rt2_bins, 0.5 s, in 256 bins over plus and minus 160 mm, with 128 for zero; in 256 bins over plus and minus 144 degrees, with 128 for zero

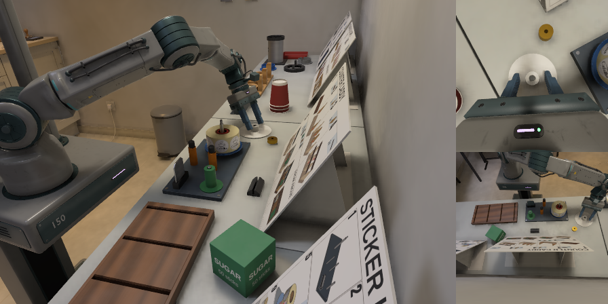R 417 547 791, 43 -15 -89, -32 -95 1, 52. Camera 745 -404 1235, -37 80 -48, 92 38 -6

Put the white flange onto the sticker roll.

0 128 128 124 128 128 128 134
